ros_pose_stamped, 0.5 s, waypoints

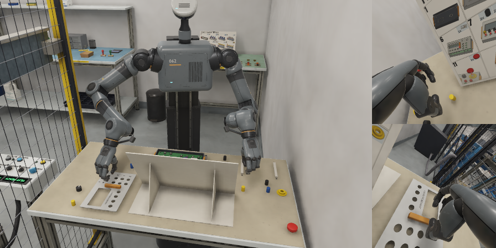R 515 -371 68, 0 0 -100, 88 -47 0, 15, tips 18 24 107, 26 68 108, 6 44 75, -13 41 67. L 575 224 112, 0 0 -100, -100 -9 0, 17, tips 17 -23 107, 26 -69 109, 6 -44 75, -13 -40 67. Camera 1590 -121 863, -89 7 -45, 8 100 0
right_pose: {position: {x: 0.5150, y: -0.3714, z: 0.0680}, orientation: {x: -0.856, y: -0.516, z: 0.001, w: 0.001}}
right_gripper: {position: 0.0150}
right_thumb: {thumb_x: 0.0176, thumb_y: 0.0242, thumb_z: 0.1072}
right_index: {index_x: 0.0259, index_y: 0.0675, index_z: 0.1084}
right_middle: {middle_x: 0.0056, middle_y: 0.0440, middle_z: 0.0747}
right_ring: {ring_x: -0.0132, ring_y: 0.0408, ring_z: 0.0666}
left_pose: {position: {x: 0.5748, y: 0.2244, z: 0.1123}, orientation: {x: 0.737, y: -0.676, z: 0.000, w: 0.003}}
left_gripper: {position: 0.0165}
left_thumb: {thumb_x: 0.0172, thumb_y: -0.0234, thumb_z: 0.1074}
left_index: {index_x: 0.0260, index_y: -0.0693, index_z: 0.1090}
left_middle: {middle_x: 0.0056, middle_y: -0.0436, middle_z: 0.0751}
left_ring: {ring_x: -0.0131, ring_y: -0.0400, ring_z: 0.0668}

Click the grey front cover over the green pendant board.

right_pose: {position: {x: 0.5149, y: -0.3728, z: 0.0593}, orientation: {x: -0.856, y: -0.516, z: 0.001, w: 0.001}}
right_gripper: {position: 0.0133}
right_thumb: {thumb_x: 0.0176, thumb_y: 0.0260, thumb_z: 0.1073}
right_index: {index_x: 0.0260, index_y: 0.0668, index_z: 0.1086}
right_middle: {middle_x: 0.0056, middle_y: 0.0438, middle_z: 0.0742}
right_ring: {ring_x: -0.0131, ring_y: 0.0411, ring_z: 0.0667}
left_pose: {position: {x: 0.5750, y: 0.2243, z: 0.1123}, orientation: {x: 0.737, y: -0.676, z: 0.000, w: 0.003}}
left_gripper: {position: 0.0168}
left_thumb: {thumb_x: 0.0173, thumb_y: -0.0232, thumb_z: 0.1074}
left_index: {index_x: 0.0258, index_y: -0.0694, index_z: 0.1089}
left_middle: {middle_x: 0.0056, middle_y: -0.0434, middle_z: 0.0750}
left_ring: {ring_x: -0.0132, ring_y: -0.0397, ring_z: 0.0663}
